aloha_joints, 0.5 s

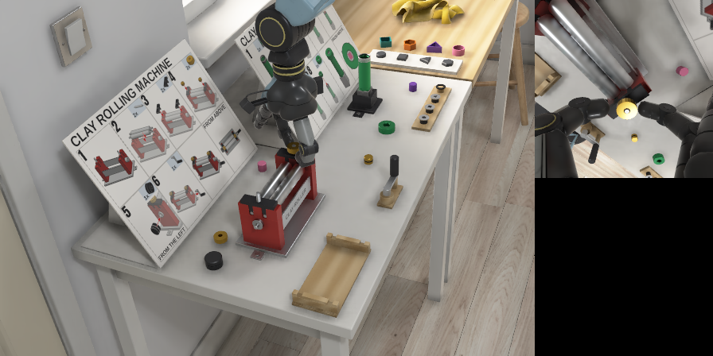R joints 9 48 -16 93 19 42 33, 743 -251 116, 1 1 -100, 38 -92 0, 38, tips 0 -32 158, 30 124 158, 0 30 160, -30 122 160. Torso joints 530. Base. Camera 702 918 917, 7 -80 -59, -100 -2 -9
[0.165, 0.845, -0.275, 1.615, 0.324, 0.724, 0.580, 0.25, 0.000, -0.032, 0.158, 0.030, 0.124, 0.158, 0.000, 0.030, 0.160, -0.030, 0.122, 0.160, 0.530, 0.000, 0.000, 0.000]

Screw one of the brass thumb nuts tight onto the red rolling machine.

[0.344, 0.830, -0.021, 1.606, 0.043, 0.708, -0.244, 0.18, 0.000, -0.026, 0.154, 0.030, 0.120, 0.161, 0.000, 0.021, 0.160, -0.030, 0.120, 0.161, 0.530, 0.000, 0.000, 0.003]
